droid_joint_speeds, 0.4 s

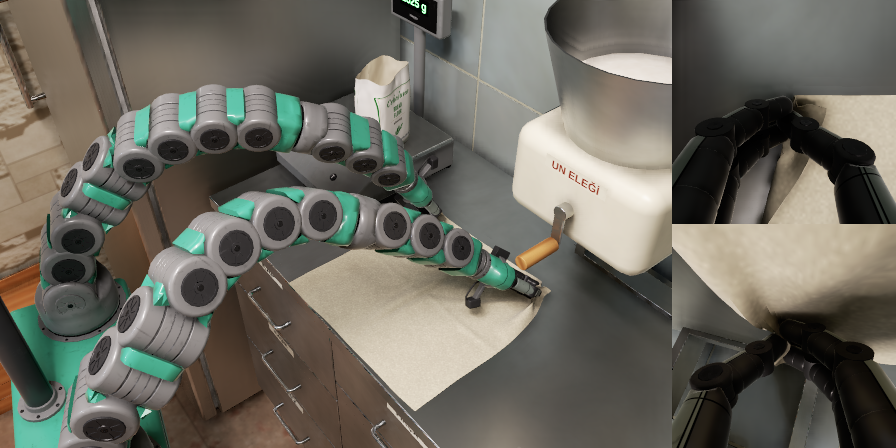R joints 14 15 -19 18 -10 4 -68, 897 -193 925, 75 -16 -64, -7 94 -32, 0, tips 0 -6 147, 12 5 148, -12 6 148. L joints -4 15 -8 17 -10 13 127, 833 105 926, 51 14 -85, 22 -97 -3, 0, tips 0 3 146, 12 -2 147, -12 -1 147. Camera 243 -952 1966, 24 71 -66, 92 -38 -6

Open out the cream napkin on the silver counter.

[0.00, 0.00, 0.00, 0.00, 0.00, 0.00, 0.00, 1.00, 0.000, -0.004, 0.001, 0.000, 0.003, -0.001, 0.000, 0.004, 0.001, 0.00, 0.00, 0.00, 0.00, 0.00, 0.00, 0.00, 1.00, 0.000, 0.006, 0.001, 0.000, -0.003, 0.001, 0.000, -0.005, 0.002]
